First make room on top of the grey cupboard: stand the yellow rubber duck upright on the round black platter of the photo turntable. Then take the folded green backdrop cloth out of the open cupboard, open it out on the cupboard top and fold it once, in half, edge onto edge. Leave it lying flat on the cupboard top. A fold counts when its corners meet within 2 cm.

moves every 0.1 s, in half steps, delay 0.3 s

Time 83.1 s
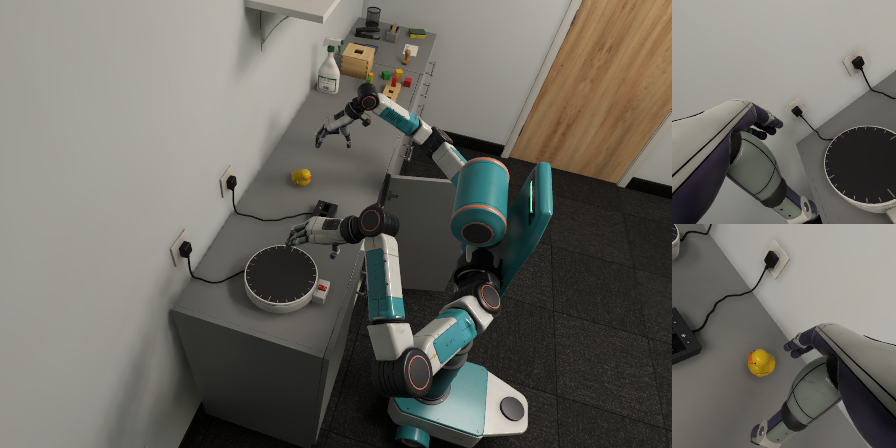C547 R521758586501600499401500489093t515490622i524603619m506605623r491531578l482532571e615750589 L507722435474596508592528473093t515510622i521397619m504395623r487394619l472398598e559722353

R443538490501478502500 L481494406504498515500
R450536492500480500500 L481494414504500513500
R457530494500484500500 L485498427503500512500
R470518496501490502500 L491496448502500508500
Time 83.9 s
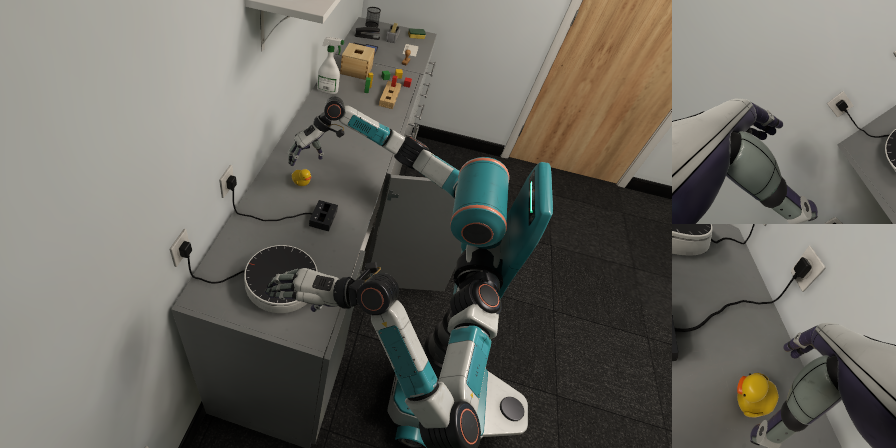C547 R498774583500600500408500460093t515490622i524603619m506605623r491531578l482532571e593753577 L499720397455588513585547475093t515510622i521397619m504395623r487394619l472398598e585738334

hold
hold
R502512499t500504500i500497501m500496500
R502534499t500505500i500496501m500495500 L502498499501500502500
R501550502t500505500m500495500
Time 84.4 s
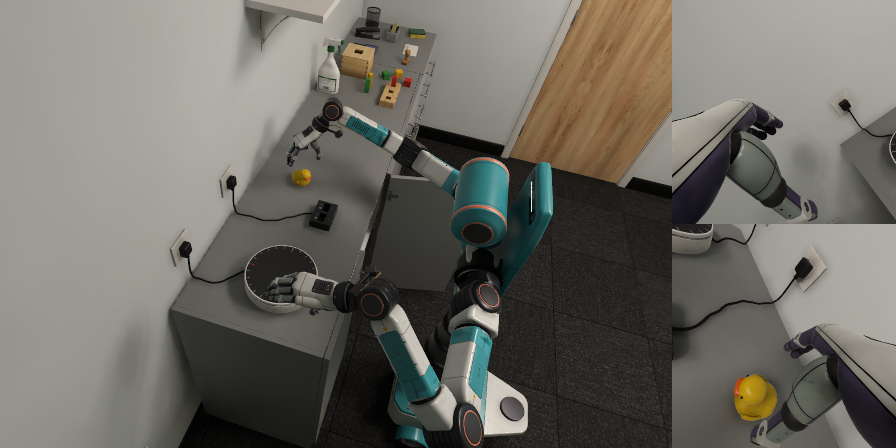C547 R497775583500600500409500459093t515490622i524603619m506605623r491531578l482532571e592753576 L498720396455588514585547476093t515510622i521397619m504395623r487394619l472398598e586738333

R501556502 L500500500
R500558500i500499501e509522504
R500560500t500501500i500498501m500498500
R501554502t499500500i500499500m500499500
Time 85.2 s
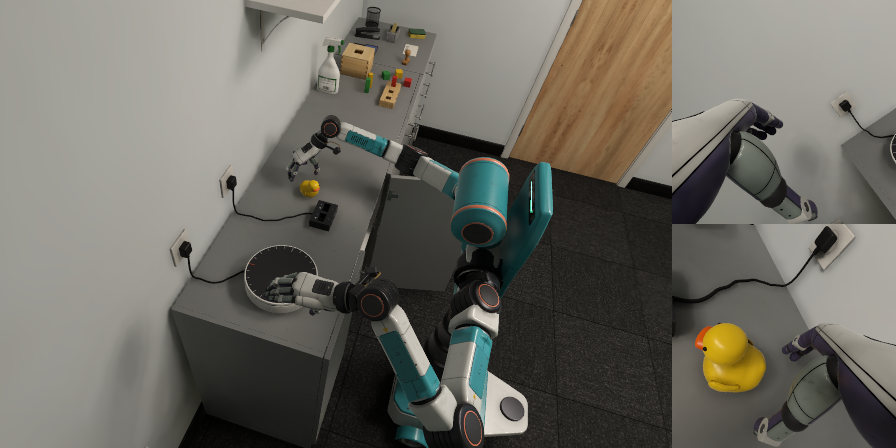C547 R497795583500600500409500459087t515496622i524598621m506598623r491531578l482532571e595762577 L498720396454588514584548476093t515510622i521397619m504395623r487394619l472398598e586738333

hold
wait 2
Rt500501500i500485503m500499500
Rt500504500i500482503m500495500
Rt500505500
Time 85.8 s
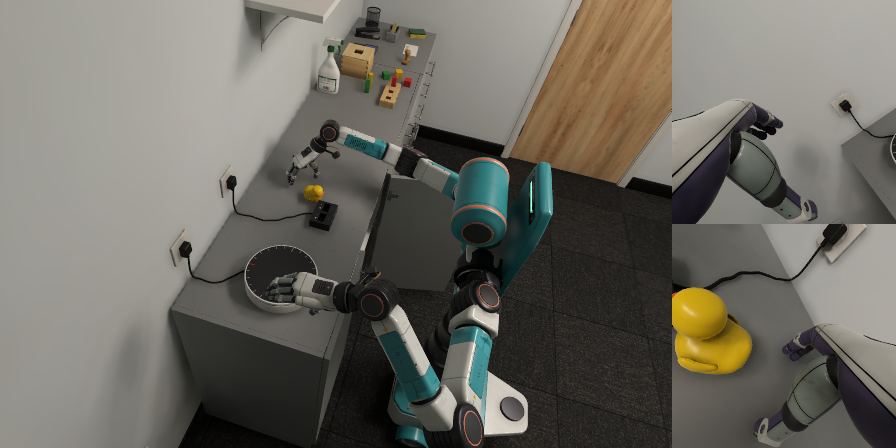C547 R496798583500600501409501458088t515496622i524598620m506599623r491531578l482532571e594763576 L498720396454588514584548476093t515510622i521397619m504395623r487394619l472398598e586738333

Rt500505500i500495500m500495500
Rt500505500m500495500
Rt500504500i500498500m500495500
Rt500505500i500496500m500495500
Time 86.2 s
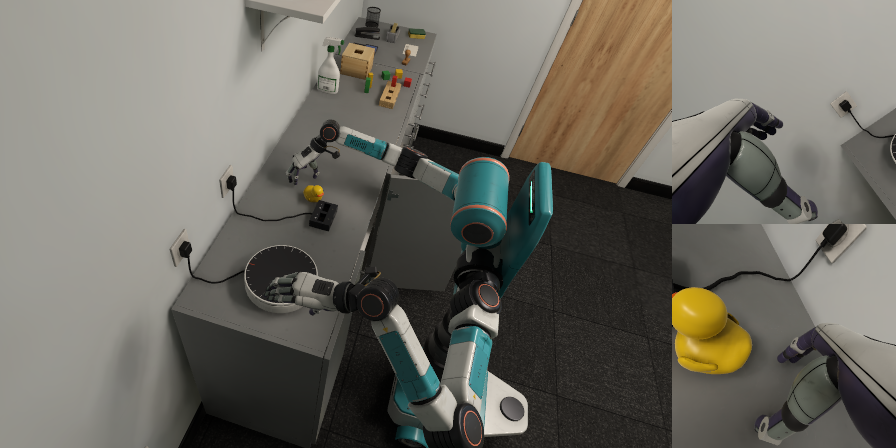C547 R496798583500600501409501458073t515500622i524581623m506595623r491531578l482532571e594763576 L498720396454588514584548476093t515510622i521397619m504395623r487394619l472398598e586738333

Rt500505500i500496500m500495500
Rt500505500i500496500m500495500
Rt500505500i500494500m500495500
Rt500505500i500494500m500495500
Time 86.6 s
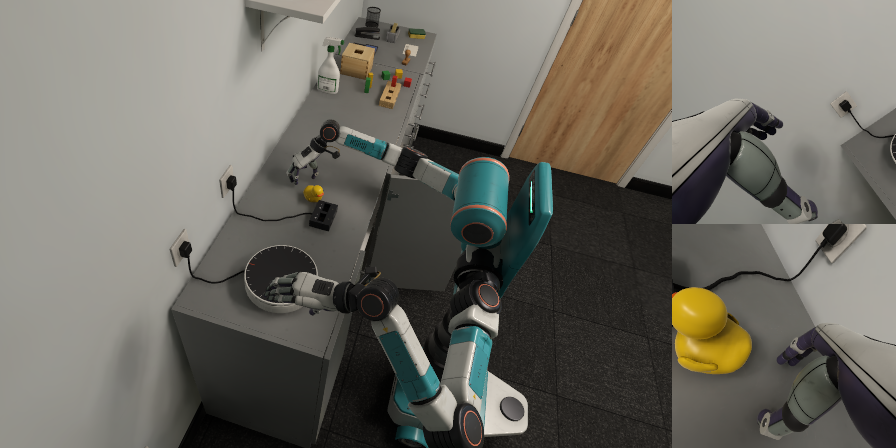C547 R496798583500600501409501458064t515505622i524579623m506589623r491531578l482532571e594763576 L498720396454588514584548476093t515510622i521397619m504395623r487394619l472398598e586738333

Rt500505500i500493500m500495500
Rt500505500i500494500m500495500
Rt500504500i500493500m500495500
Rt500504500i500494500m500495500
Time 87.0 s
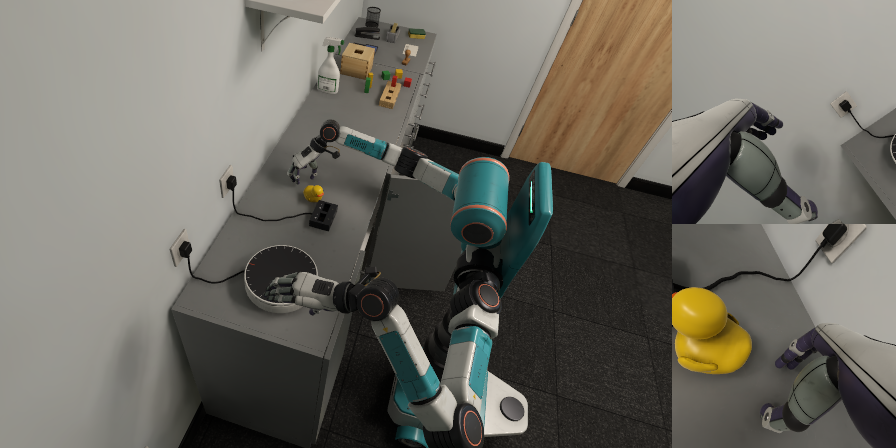C547 R496798583500600501409501458050t515512622i524571623m506582623r491531578l482532571e594763576 L498720396454588514584548476093t515510622i521397619m504395623r487394619l472398598e586738333

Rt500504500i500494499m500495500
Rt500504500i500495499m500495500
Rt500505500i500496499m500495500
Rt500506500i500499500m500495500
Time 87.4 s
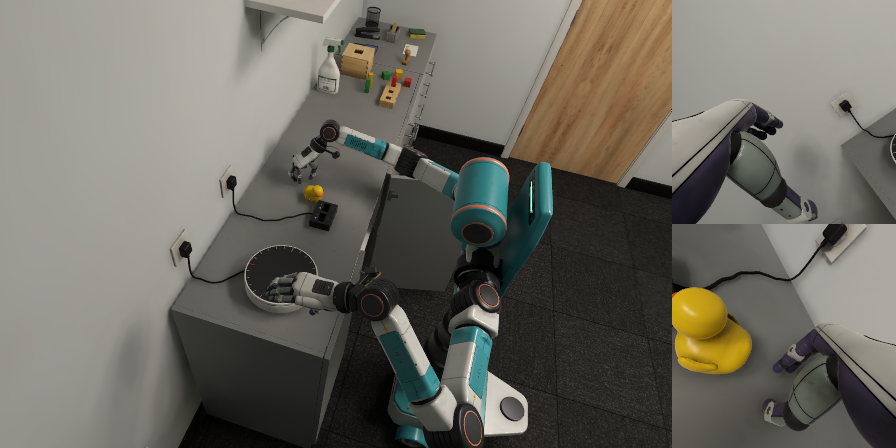C547 R496798583500600501409501458039t515516622i524564623m506577623r491531578l482532571e594763576 L498720396454588514584548476093t515510622i521397619m504395623r487394619l472398598e586738333

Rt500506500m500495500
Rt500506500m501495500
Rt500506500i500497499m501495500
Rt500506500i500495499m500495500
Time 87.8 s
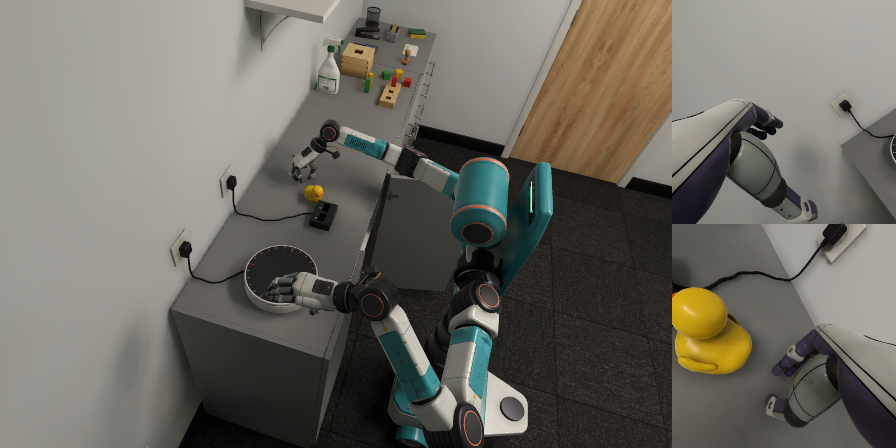C547 R496798583500600501409501458026t515523622i524559622m506569623r491531578l482532571e594763576 L498720396454588514584548476093t515510622i521397619m504395623r487394619l472398598e586738333

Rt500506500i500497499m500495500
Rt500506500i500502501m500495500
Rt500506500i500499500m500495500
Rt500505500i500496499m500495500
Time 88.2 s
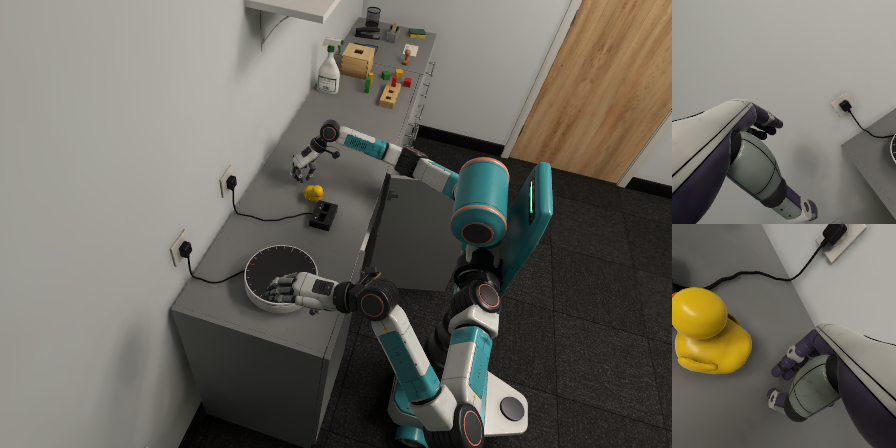C547 R496798583500600501409501458014t515530622i524556621m506563623r491531578l482532571e594763576 L498720396454588514584548476093t515510622i521397619m504395623r487394619l472398598e586738333

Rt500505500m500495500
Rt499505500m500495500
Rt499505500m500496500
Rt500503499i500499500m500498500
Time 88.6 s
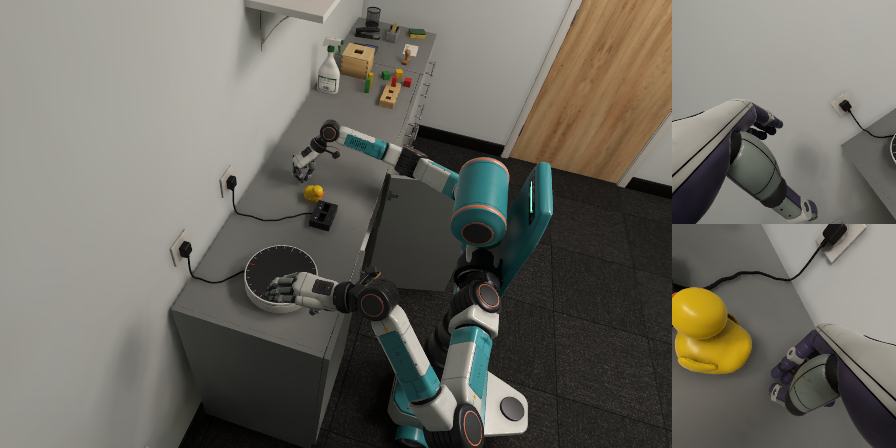C547 R496798583500600501409501458003t516537622i524553621m506556623r491531578l482532571e594763576 L498720396454588514584548476093t515510622i521397619m504395623r487394619l472398598e586738333

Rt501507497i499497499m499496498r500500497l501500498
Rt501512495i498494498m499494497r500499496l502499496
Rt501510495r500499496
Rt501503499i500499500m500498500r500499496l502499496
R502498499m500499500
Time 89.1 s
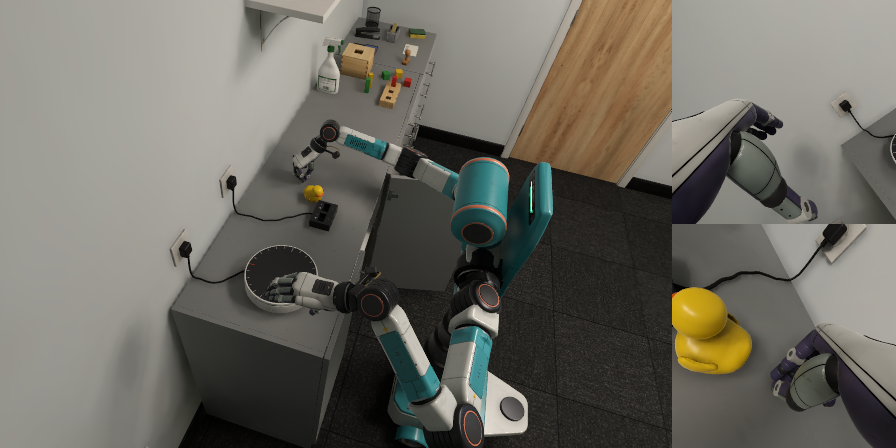C547 R496798583500600501409501458000t515543622i524551620m506552623r491531577l482532569e594763576 L498720396454588514584548476093t515510622i521397619m504395623r487394619l472398598e586738333

R502482499t500493502i502509502m501509502l501500499
R500462500t500471504i502530504m501527504r500500502l500501502
R500450500t500456501i501544500m500545500r500501503l500500504
R500448500t500461499i501536498m499535499r500501503l500500504
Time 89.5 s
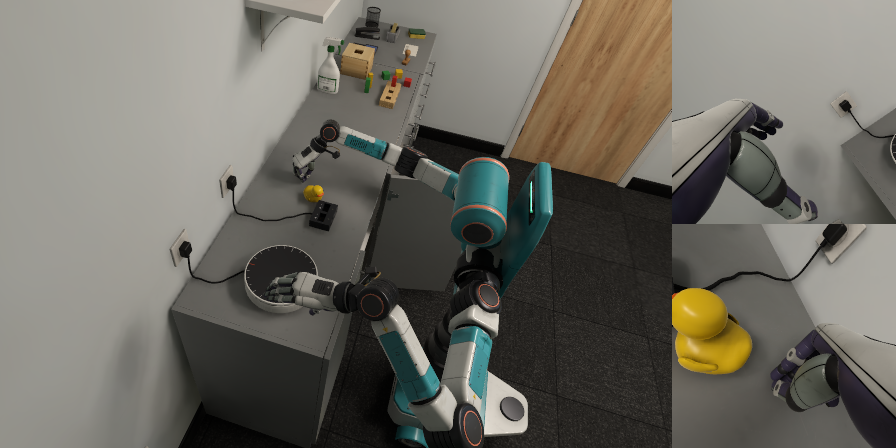C547 R497798583501600501409501459000t515542622i524551620m506552623r491530573l483531565e595763576 L498720396454588514584548476093t515510622i521397619m504395623r487394619l472398598e586738333

R501448498t500476496i498520496m499522496r500501502l500501502
R503448495t500491498m500509498l500501502
R509452489500498500500l500501502
R513456480500496500500l500501502
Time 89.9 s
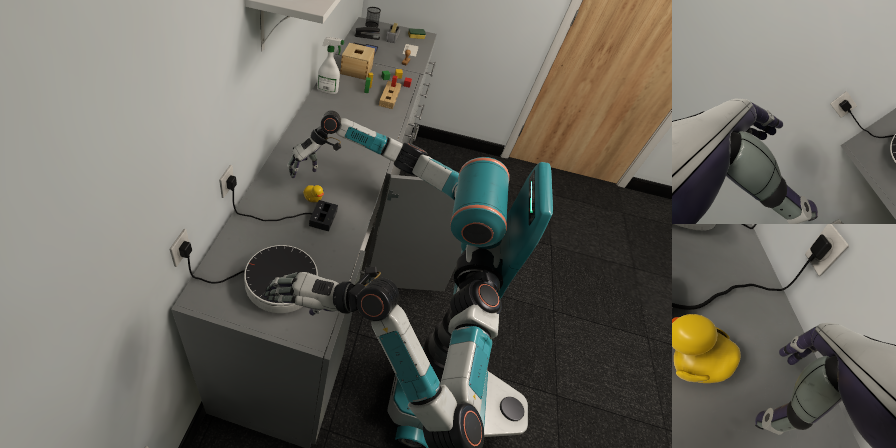C547 R497789583500600501409501458074t515503624i526593622m506592625r491531577l483531568e593759577 L498720396454588514584548476093t515510622i521397619m504395623r487394619l472398598e586738333

R520468469498492501500
R524478462498490501500
R528490461500490500500
R528494459500490500500e523504514
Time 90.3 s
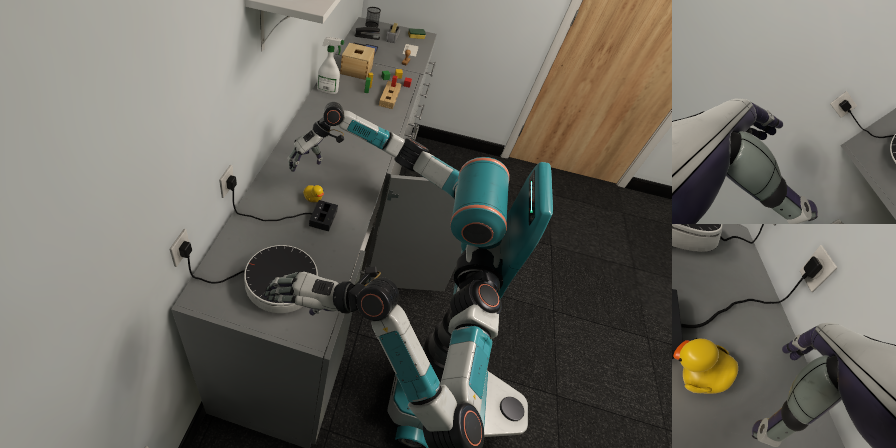C547 R499777580500600501410500456092t515494622i524600620m506601623r491531578l482532570e594756578 L498720396454588514584548476093t515510622i521397619m504395623r487394619l472398598e586738333

R527496457499490498500
R527496457498490501500
R524498462498492501500
R520498469499492498500
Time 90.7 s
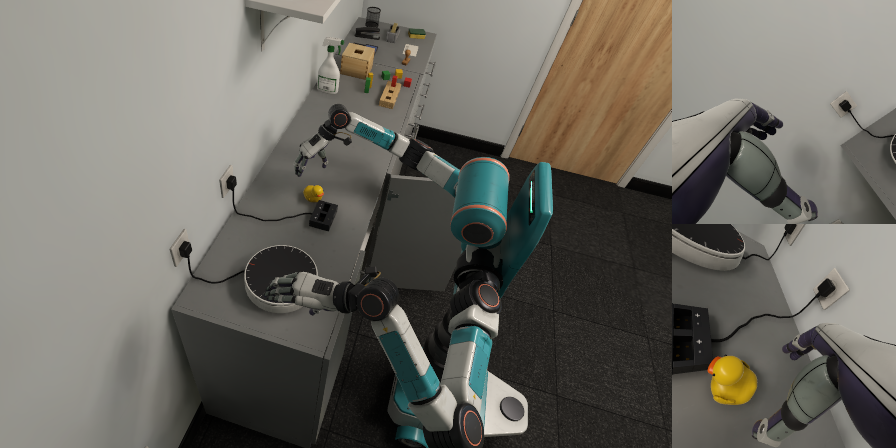C547 R504775570500600501414500450092t515494622i524600620m506601623r491532578l482532570e598757580 L498720396454588514584548476093t515510622i521397619m504395623r487394619l472398598e586738333

R513498480
hold
R502500499498500501500
hold
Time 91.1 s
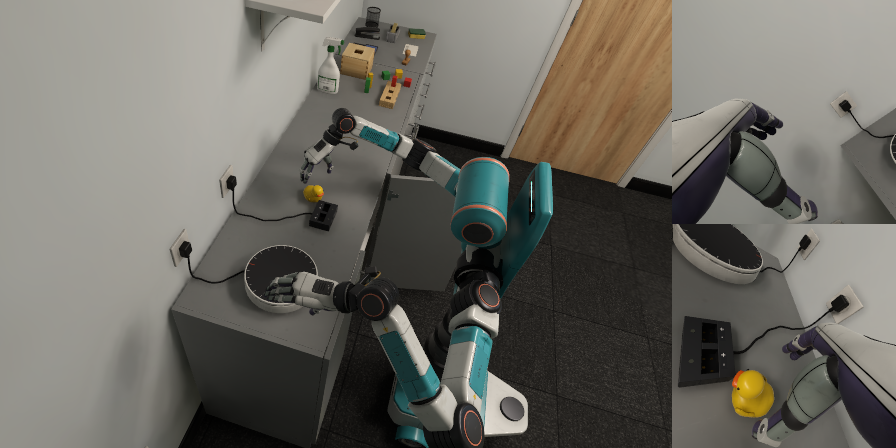C547 R509775562500600500417500444092t515494622i524600620m506601623r491532578l482532570e602758582 L498720396454588514584548476093t515510622i521397619m504395623r487394619l472398598e586738333

R500500500i500499501m500499500
R500518500t500499500m500501500
R500540500t500504501i500497501m500498500r500499498l500500499
R501554502t500499500i500499500m500499500r500500499l500500501
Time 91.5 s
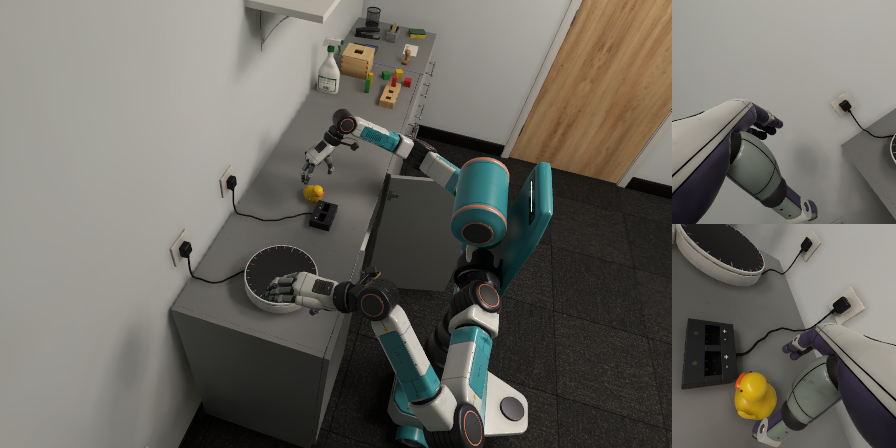C547 R510775562500600500417500444092t515494622i524600620m506601623r491532578l482532570e602759582 L498720396454588514584548476093t515510622i521397619m504395623r487394619l472398598e586738333

R500558500t500502499m500498500
R499558498t500503500i500498500l500500501
R500558500t500499500i500501500
R500552500t500499500m500501500
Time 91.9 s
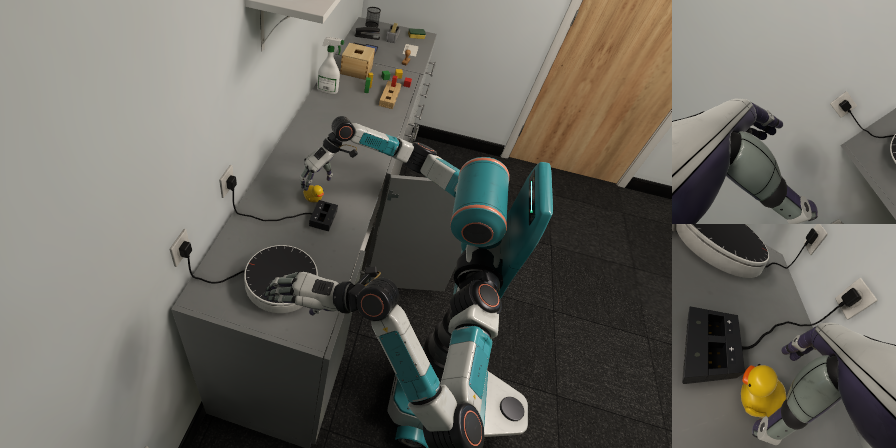C547 R509783562500600500417500444089t515495623i524597621m506600623r491531578l482532569e604762582 L498720396454588514584548476093t515510622i521397619m504395623r487394619l472398598e586738333

R500540500t500501500i500501500m500499500
R501522498t500501500m500500499
R502508499
hold
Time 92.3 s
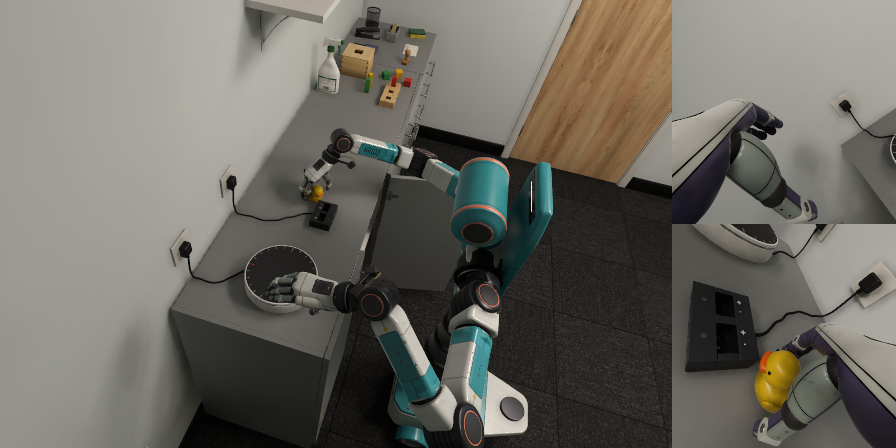C547 R509796562500600500417500444089t515495623i524598621m506600623r491532578l482532570e606768582 L498720396454588514584548476093t515510622i521397619m504395623r487394619l472398598e586738333

R500498500i500501500m500500501
Rm500500501
hold
hold
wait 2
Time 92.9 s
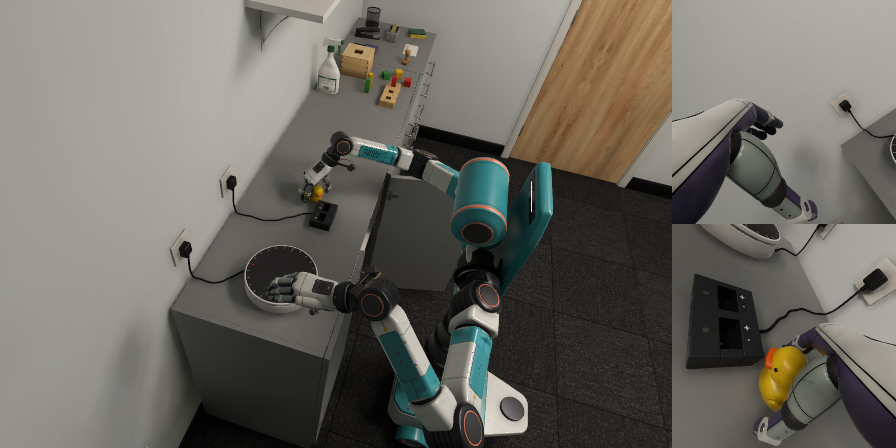C547 R509798562500600500417500444088t515496623i524598621m506599623r491532578l482532570e606769582 L498720396454588514584548476093t515510622i521397619m504395623r487394619l472398598e586738333

Rt500501500i500497501m500498500
R502498499t500503499i500495501m500496499
hold
Rt500504500i500497501m500495500
Rt500504500i500497501m500494500
Rt500504500i500494501m500494500
Rt500504500i500496501m500495500
Rt500504500i500496500m500495500
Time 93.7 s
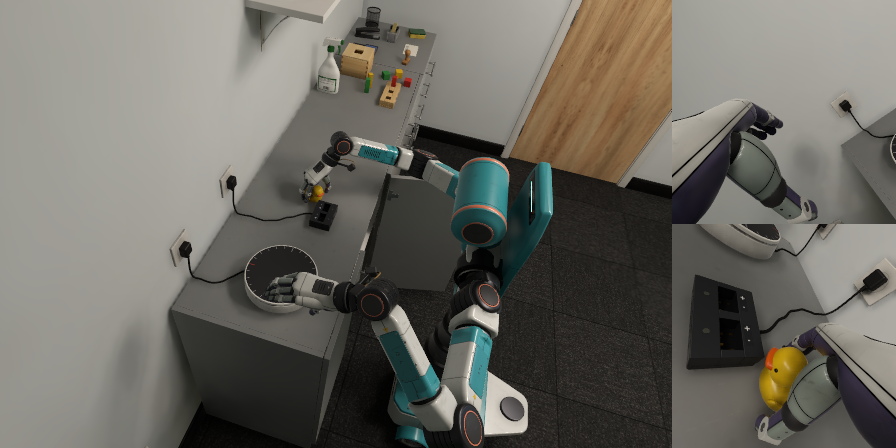C547 R509798562500600500417500444078t515500622i524593622m506594623r491532578l482532570e607769582 L498720396454588514584548476093t515510622i521397619m504395623r487394619l472398598e586738333

Rt500504500i500495500m500495500
Rt500504500i500495500m500495500
R500498500t499499500i500494500m500500501
Ri500494500m500501500
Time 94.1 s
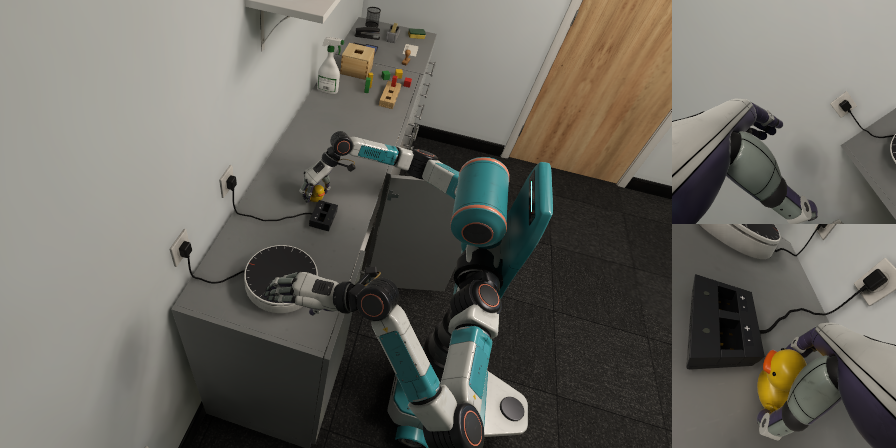C547 R509798562500600500417500444067t515505622i524587623m506587623r491532578l482532570e607769582 L498720396454588514584548476093t515510622i521397619m504395623r487394619l472398598e586738333

Rt500502500i500499500m500499500
Rt501510500i499499500m500496499r500499499l501500499
Rt501515499i499496500m500493499r500499496l501499497
Rt501515499i499493500m500492499l502499496
Ri500492500r500499496l502500496
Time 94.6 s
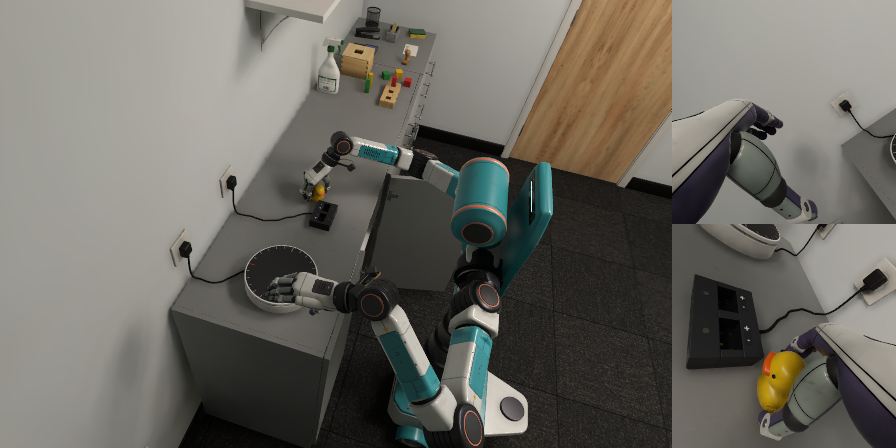C547 R509798562500600500417500444065t515505622i524582623m506586623r491532578l482532570e606769582 L498720396454588514584548476093t515510622i521397619m504395623r487394619l472398598e586738333

Rt501514499i500490500m500490499r500499496l502500496
Ri499491500r500499496l501499496
Rt501515498m500491499r500499496l501499496
Rr500499496l501499496
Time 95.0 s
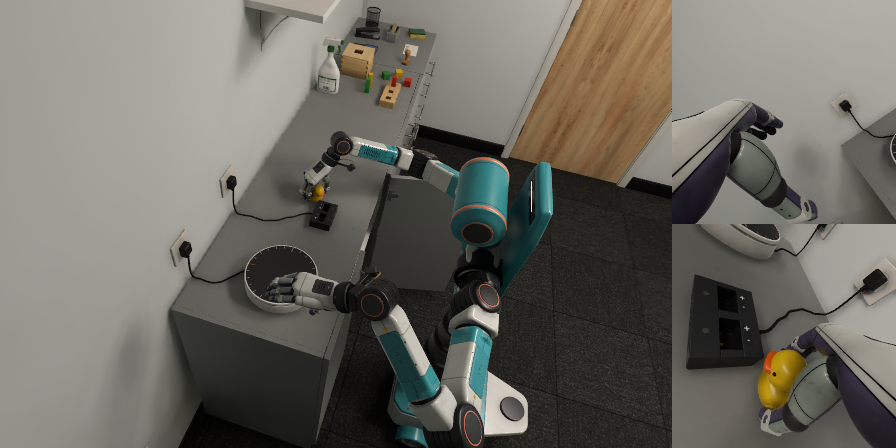C547 R509798562500600500417500444062t515508622i524583623m506586623r492530574l483531566e606769582 L498720396454588514584548476093t515510622i521397619m504395623r487394619l472398598e586738333

R499486498t500515498r500499496
R500460494r500499496l500500498
R499430488r500500496l500501499e487468504
R497408484
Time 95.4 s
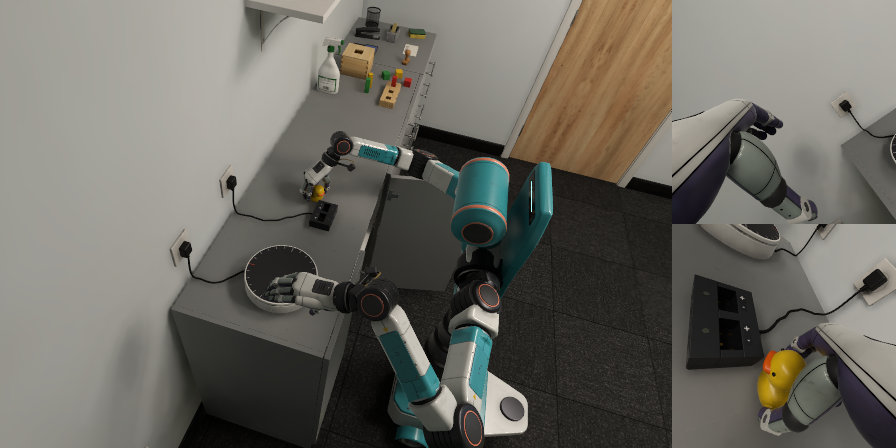C547 R509798562500600500417500444061t516508622i524582623m506585623r492529570l484530560e606769582 L498720396454588514584548476093t515510622i521397619m504395623r487394619l472398598e586738333

R494402473500502500500r500500497l500501499
R488410453500506500500
R485428434500512500500
R481452414500518500500r500500497
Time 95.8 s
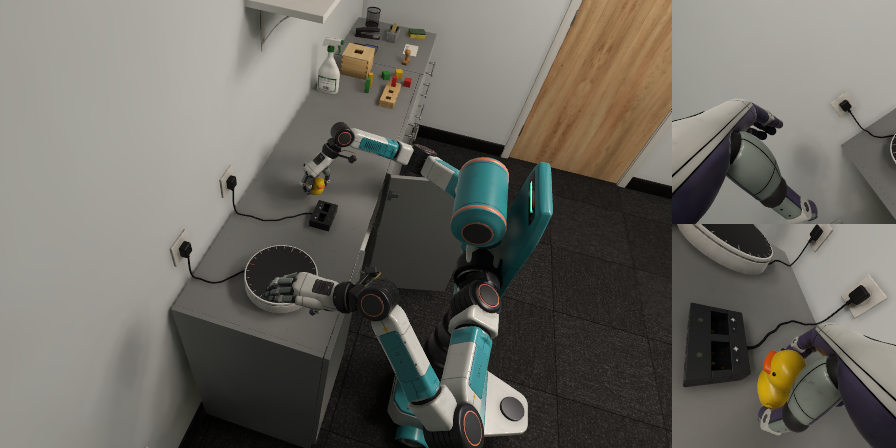C547 R509784560500600500417500444061t516508622i524582623m506586623r492529566l483530558e604763582 L498720396454588514584548476093t515510622i521397619m504395623r487394619l472398598e586738333

R478472402500520500500
R477488398500522500500
R479498398500524500500e454492465
R478498396500524500500
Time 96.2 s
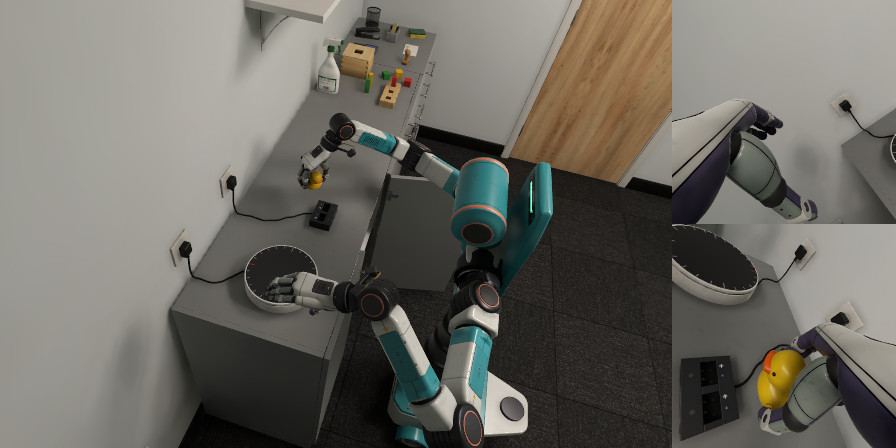C547 R505769545500600500412500452061t516508622i524582623m506586623r492528565l483531556e595757578 L498720396454588514584548476093t515510622i521397619m504395623r487394619l472398598e586738333

R476498397500522500500
R476498397500522500500
R477498398501524502500
R477498398501524502500
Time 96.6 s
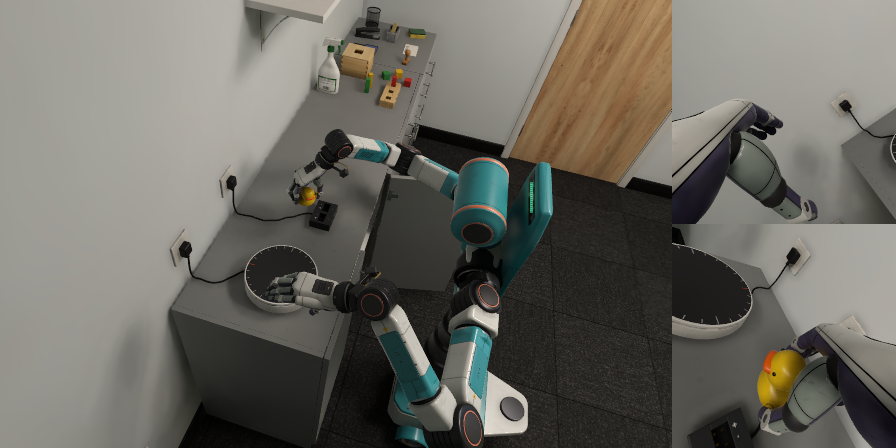C547 R500767523500600500405500468061t516508622i524582623m506586623r492528564l483531556e585756570 L498720396454588514584548476093t515510622i521397619m504395623r487394619l472398598e586738333

R478498396500524500500
R478500396500522500500e452482420
R477504400500522500500e458482419
R478512404500520500500e463488415
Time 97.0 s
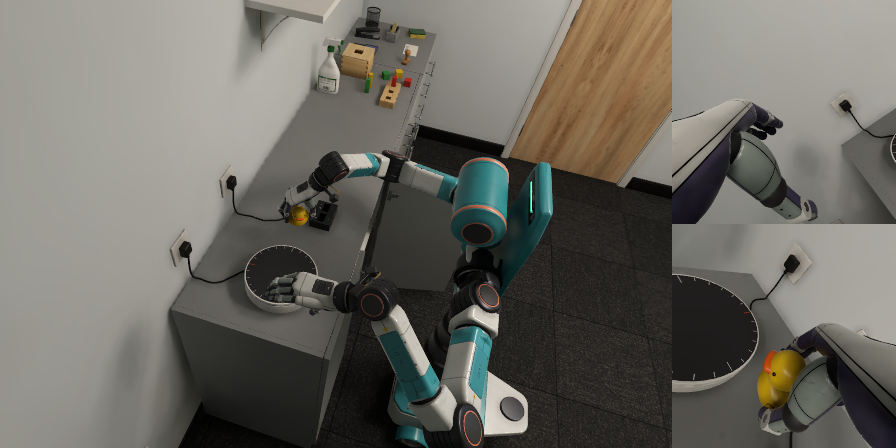C547 R495767500500600500401500486061t516508622i524582623m506586623r492528564l483531556e572754556 L498720396454588514584548476093t515510622i521397619m504395623r487394619l472398598e586738333

R481524414501516502500
R486540431501510502500
R490550451
R493550469
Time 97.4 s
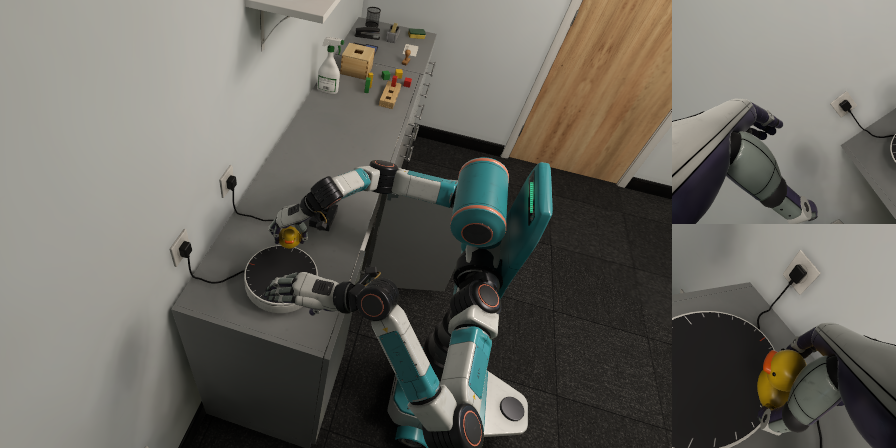C547 R490768480501600500400501501061t516508622i524582623m506586623r492528564l483531556e562750537 L498720396454588514584548476093t515510622i521397619m504395623r487394619l472398598e586739333

R497542482
R500532492
R502520499
R502510501t499514498i500491500
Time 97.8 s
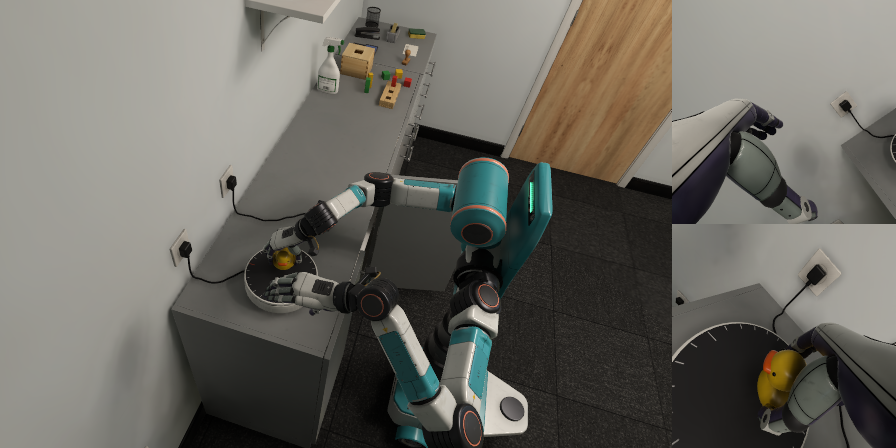C547 R487779465501600501400501507061t516508622i524582623m506586623r492528564l483531556e560754527 L498720396454588514584548476093t515510622i521397619m504395623r487394619l472398598e586739333

hold
hold
hold
Rt499512499i499493500m500493499r500500499
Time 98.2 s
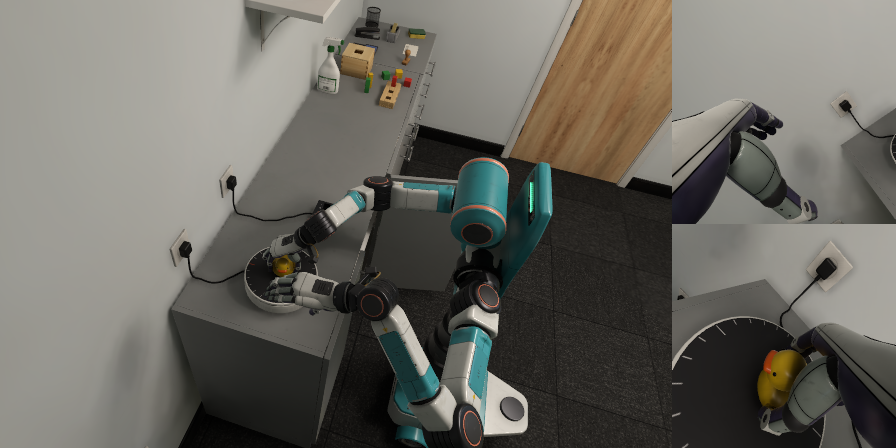C547 R487784464500600500400500507061t516508622i524582623m506586623r492528564l483531556e560758526 L498720396454588514584548476093t515510622i521397619m504395623r487394619l472398598e586739333

R500500500500502500500t500504500i500497500m500497500
Rt500499500i500501500m500501500r499500500
Rr499500500
Rt500499500i500501500m500501500r500500499
Ri500501500m500501500r500500499
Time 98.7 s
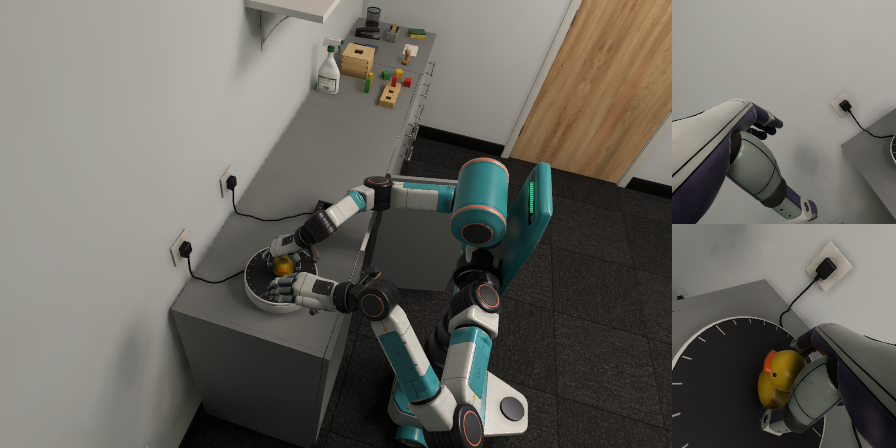C547 R487784464500600500400500508062t515508623i524583623m506586623r492528564l483531556e560758526 L498720396454588514584548476093t515510622i521397619m504395623r487394619l472398598e586739333

Rt500498500i500503500m500503500
Rt500494499i500507499m500506500r500500503l500500502
Rt500492500i499510499m500508500r500501506l500500508
Rt500493500i499510498m500508500l500500506
Rm500505500r499502509l500501508
hold
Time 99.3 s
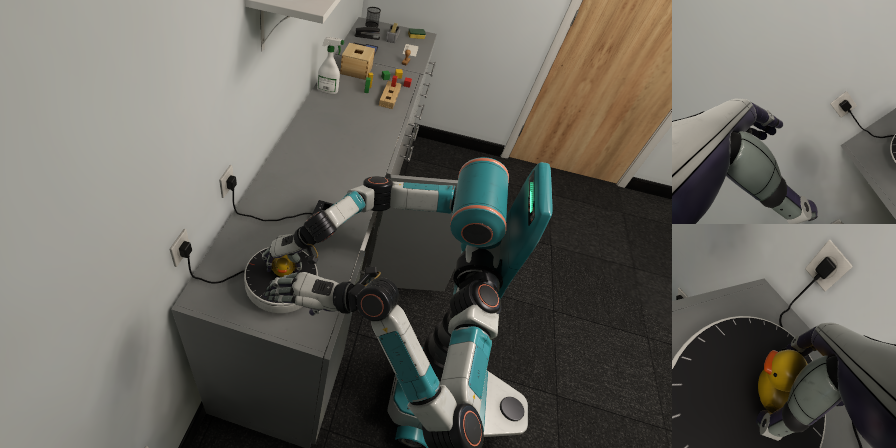C547 R487784464500600500400500508071t515503622i525588623m506591623r492528565l483531557e560758526 L498720396454588514584548476093t515510622i521397619m504395623r487394619l472398598e586739333

Rr499502506l500501504
Rl500501502
Rl500501502
Rt500501500l500500503
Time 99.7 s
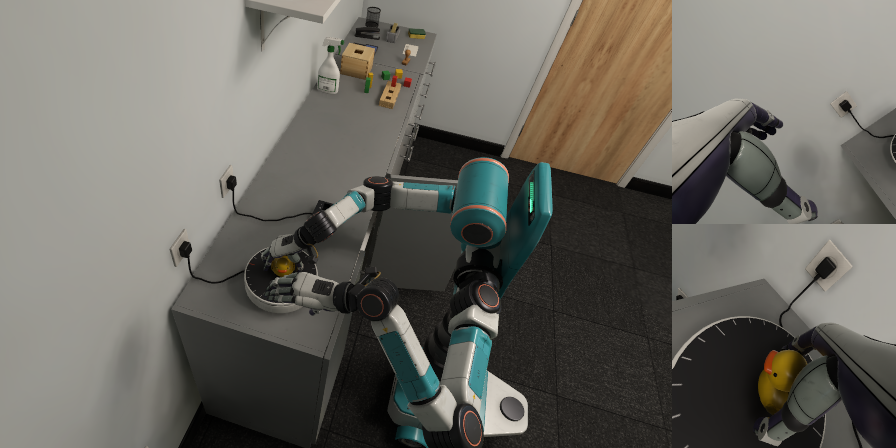C547 R487784464500600500400500508086t515497622i524597621m507598623r492530575l482531566e560758526 L498720396454588514584548476093t515510622i521397619m504395623r487394619l472398598e586739333

Rl500500503
R500498500l500500502 L502498499
R500490500e503500497 L502490499e502492499
R502476499e507500490 L504478499e502478499
R504462499e510494483 L504464501e502466499
R502452499e509486481 L502452499e497460503
R500454500e508480483 L502452499e495462504
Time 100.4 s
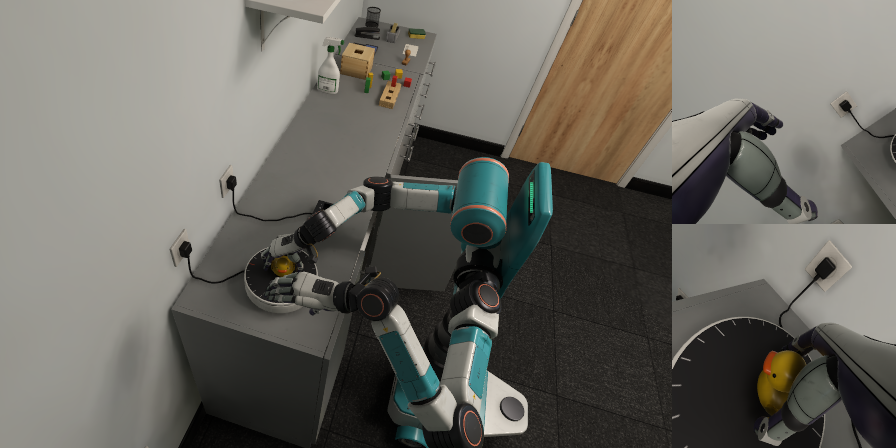C547 R486783464500600500400500508086t515497622i524597621m507598623r491532579l482532570e560758526 L498720396454588514584548476093t515510622i521397619m504395623r487394619l472398598e586738333

R500464500e509480487 L502462501e498468501
R502468499501500502500e509480489 L500468500e500470500
R502464499e509476489 L500466500e500468500
R502464499e509474487 L500464500e500466500
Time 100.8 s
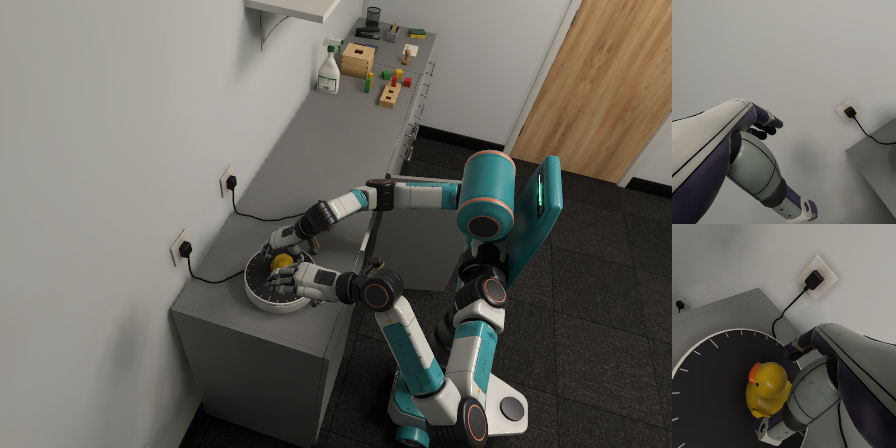C547 R487773464500600500400500508086t515497622i524597621m507598623r491532579l482532570e562754522 L499710395454588514584548476093t515510622i521397619m504395623r487394619l472398598e585730334

R501460502e509472487 L500460500e498464501
R500460500e508472485 L500458500e497464503
R500462500e508472485 L501460502e498464501
R500464500e508474485 L501462502e498464501
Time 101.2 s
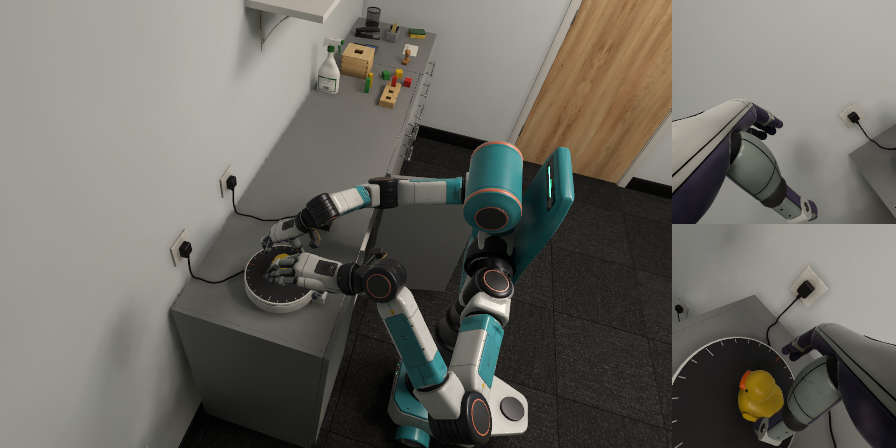C547 R487766464499600500400499508086t515497622i524597621m507598623r491532579l482532570e564749519 L499702396454588514584548476093t515510622i521397619m504395623r487394619l472398598e585722334

R500464500500500500500e508476483 L500466500e498468501
R502476499e510484483 L500474500e504470499
R500488500e510496483 Le504480499
Re505504488
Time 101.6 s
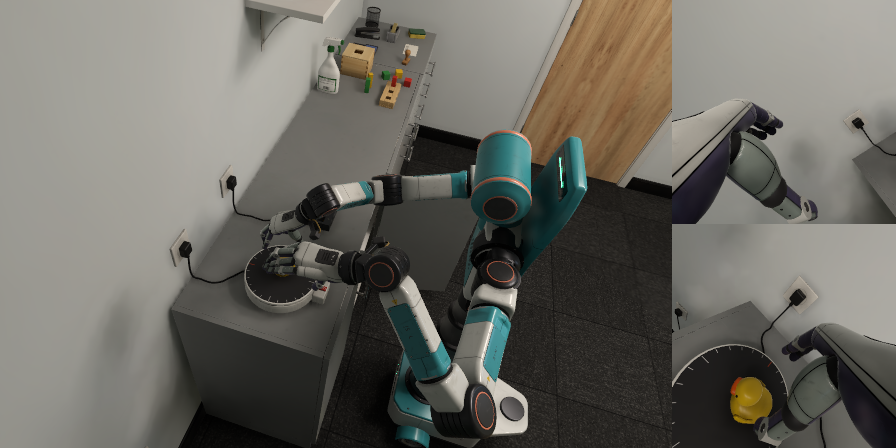C547 R486757464499600500400499508086t515497622i524597621m507598623r491532579l482532570e565743516 L499694396454588514584548476093t515510622i521397619m504395623r487394619l472398598e584714334

hold
R500498500500500500500
hold
R502496501
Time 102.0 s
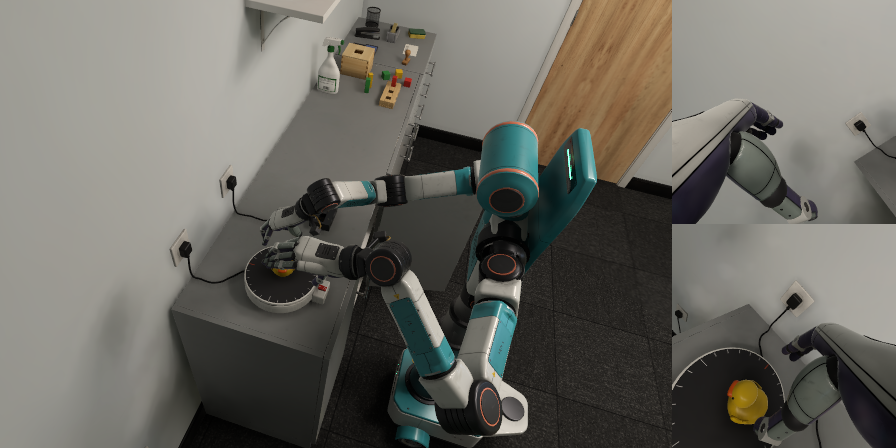C547 R486754464500600500400500508086t515497622i524597621m507598623r491532579l482532570e567741512 L499690396454588514584548476093t515510622i521397619m504395623r487394619l472398598e585710334

R515494514499496504500e504506528 L500498500
R530490531498492509500e512512563
R548486549498486513500e523524585
R562482561499482517500e536536596
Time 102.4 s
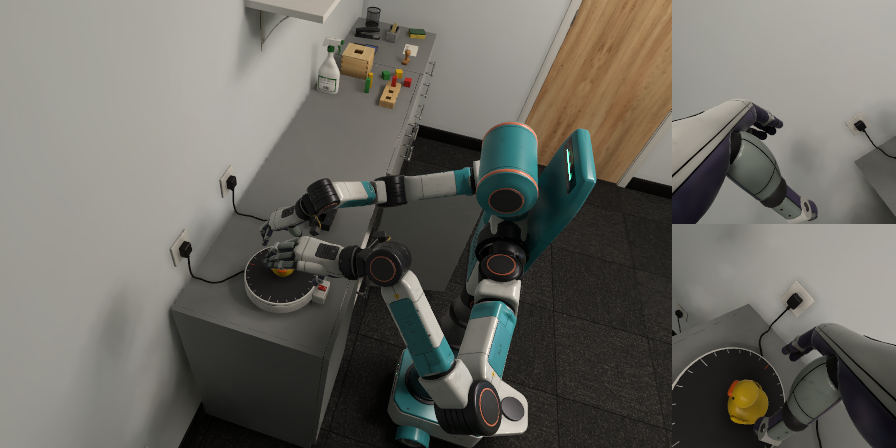C547 R487754464500600500400500508086t515497622i524597621m507598623r491532579l482532570e567741512 L499690396454588514584548476093t515510622i521397619m504395623r487394619l472398598e585710334

R568480568499480519500e547532605
R568480570497480520500e555526603
R568480568497480518500
R565482564499480517500
